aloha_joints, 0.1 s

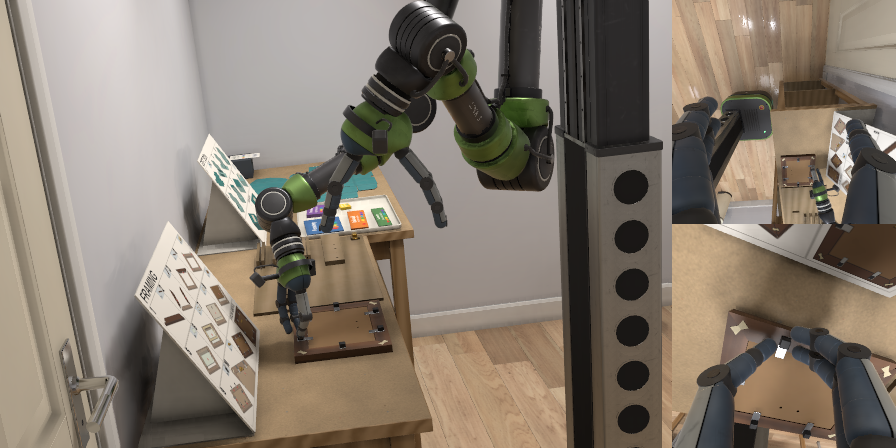R joints -20 20 49 41 -74 71, 505 4 846, 5 0 -100, 41 -91 2, 14, tips 0 -16 146, 12 15 146, -12 15 147. L joints 54 6 129 37 -108 137, 358 497 1192, 2 2 -100, 99 -14 2, 126, tips 0 75 145, 12 -74 147, -12 -74 147. Torso joints 828. Base. Camera 451 1565 1502, -3 -96 -28, -99 6 -11
[0.950, 0.101, 2.251, 0.648, -1.880, 2.398, 1.00, 0.000, 0.075, 0.145, 0.012, -0.074, 0.147, -0.012, -0.074, 0.147, -0.348, 0.343, 0.863, 0.707, -1.296, 1.247, 0.11, 0.000, -0.016, 0.146, 0.012, 0.015, 0.146, -0.012, 0.015, 0.147, 0.828, 0.000, 0.000, 0.000]

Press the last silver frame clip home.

[0.950, 0.101, 2.251, 0.648, -1.879, 2.398, 1.00, 0.000, 0.075, 0.145, 0.012, -0.074, 0.147, -0.012, -0.074, 0.147, -0.336, 0.329, 0.897, 0.701, -1.319, 1.253, 0.12, 0.000, -0.016, 0.146, 0.012, 0.015, 0.147, -0.012, 0.015, 0.147, 0.828, 0.000, 0.000, 0.000]
